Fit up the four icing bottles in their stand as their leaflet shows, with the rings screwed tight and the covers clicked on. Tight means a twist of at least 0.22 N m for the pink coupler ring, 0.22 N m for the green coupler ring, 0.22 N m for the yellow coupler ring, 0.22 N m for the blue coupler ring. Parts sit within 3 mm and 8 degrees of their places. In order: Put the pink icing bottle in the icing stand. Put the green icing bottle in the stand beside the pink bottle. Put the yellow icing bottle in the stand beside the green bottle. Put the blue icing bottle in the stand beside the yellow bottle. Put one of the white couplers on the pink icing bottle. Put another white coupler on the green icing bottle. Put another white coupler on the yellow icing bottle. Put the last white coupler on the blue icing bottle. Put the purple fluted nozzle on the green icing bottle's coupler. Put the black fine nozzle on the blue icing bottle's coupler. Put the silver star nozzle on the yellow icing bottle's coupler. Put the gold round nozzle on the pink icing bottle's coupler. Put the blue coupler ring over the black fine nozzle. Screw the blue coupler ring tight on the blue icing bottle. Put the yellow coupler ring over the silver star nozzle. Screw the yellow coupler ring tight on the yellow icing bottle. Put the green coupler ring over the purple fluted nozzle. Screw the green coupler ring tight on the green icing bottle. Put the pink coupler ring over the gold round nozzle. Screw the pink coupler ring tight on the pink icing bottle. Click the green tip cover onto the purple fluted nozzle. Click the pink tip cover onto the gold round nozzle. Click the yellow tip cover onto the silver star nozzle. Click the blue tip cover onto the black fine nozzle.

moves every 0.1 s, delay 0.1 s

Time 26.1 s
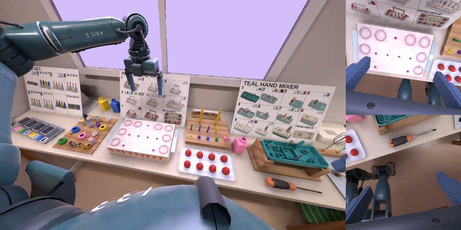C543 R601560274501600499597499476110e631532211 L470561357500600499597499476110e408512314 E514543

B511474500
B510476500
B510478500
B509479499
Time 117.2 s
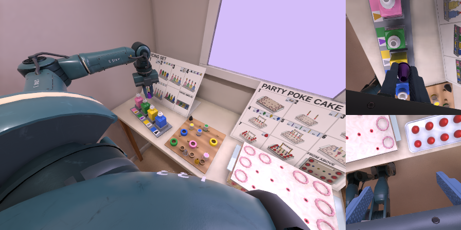C546 R610559229501600499579499438110e612532160 L461590379502600499592499539019e405536329 E538546

L484512507
L494516502
L498514501
L500507500
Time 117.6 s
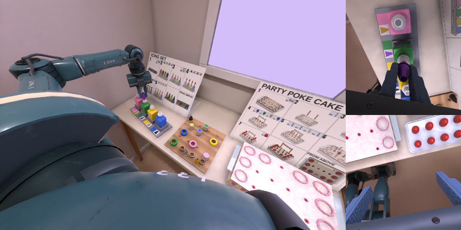C546 R610559229501600499579499438110e612532160 L456596381501600499592499539019e403536328 E538546

hold
L500500500
hold
L500501500500501500500
L501502501500508500500
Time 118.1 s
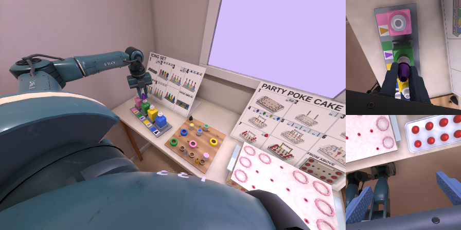C546 R610559229501600499579499438110e612532160 L457596381501600499592499538019e403536328 E538546

L501504502500515500500
L500505501500517500500
L500506500500518500500
L501506500500518500500
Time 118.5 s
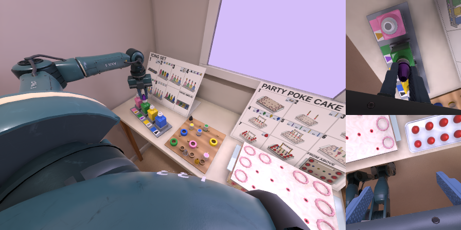C546 R610559229501600499579499438110e612532160 L457598381501600499599499514019e404537328 E538546

L501505500500517500500
L500505500500510500500
L500505500
L501505500
